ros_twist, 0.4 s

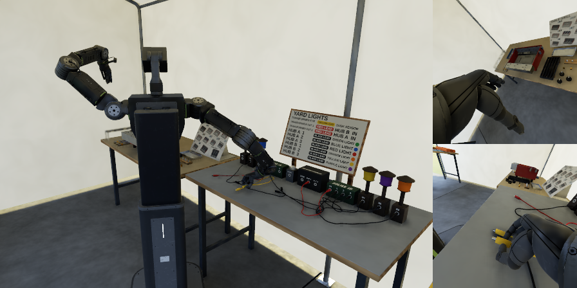R 43 -472 850, -19 45 -88, 93 38 -1, 3, tips 14 27 90, 16 47 91, 6 38 53, -8 35 48, -18 34 44. L 479 304 1435, 0 0 -100, -100 0 0, 81, tips 13 10 103, 18 -89 104, 3 -90 105, -11 -90 102, -24 -88 86. Base. Camera -1462 -54 1570, 95 -16 -28, -16 -99 0

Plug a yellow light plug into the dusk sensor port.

right_twist: {linear: {x: 0.028, y: -0.012, z: 0.019}, angular: {x: -0.01, y: 0.01, z: -0.51}}
right_gripper: {position: 0.000}
right_thumb: {thumb_x: 0.000, thumb_y: 0.000, thumb_z: 0.000}
right_index: {index_x: 0.000, index_y: 0.000, index_z: 0.000}
right_middle: {middle_x: 0.000, middle_y: 0.000, middle_z: 0.000}
right_ring: {ring_x: 0.000, ring_y: 0.000, ring_z: 0.000}
right_little: {little_x: 0.000, little_y: 0.000, little_z: 0.000}
left_twist: {linear: {x: -0.001, y: 0.001, z: 0.000}, angular: {x: 0.00, y: 0.00, z: 0.00}}
left_gripper: {position: 0.081}
left_thumb: {thumb_x: 0.000, thumb_y: 0.000, thumb_z: 0.000}
left_index: {index_x: 0.000, index_y: 0.000, index_z: 0.000}
left_middle: {middle_x: 0.000, middle_y: 0.000, middle_z: 0.000}
left_ring: {ring_x: 0.000, ring_y: 0.000, ring_z: 0.000}
left_little: {little_x: 0.000, little_y: 0.000, little_z: 0.000}
cmd_vel: {linear: {x: 0.000, y: 0.000}, angular: {z: 0.000}}
